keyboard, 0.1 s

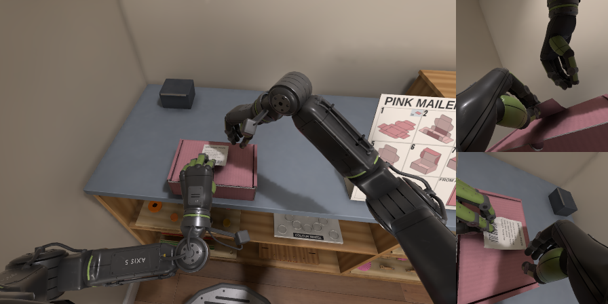R 29 437 401, 0 100 0, -76 1 65, 10, tips 15 34 124, 21 59 125, 4 59 126, -12 59 122, -28 61 109. L -46 456 340, 11 41 90, 10 90 -42, 0, tips 15 -39 124, 21 -49 125, 4 -52 124, -12 -45 121, -27 -49 109. Base. Head 6 50. Camera 575, 0 77 64, 100 0 0

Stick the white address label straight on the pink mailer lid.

R> a1 f1 w1 x10 thumb 0 -2 1 index 0 0 1 L> f5 s1 i1
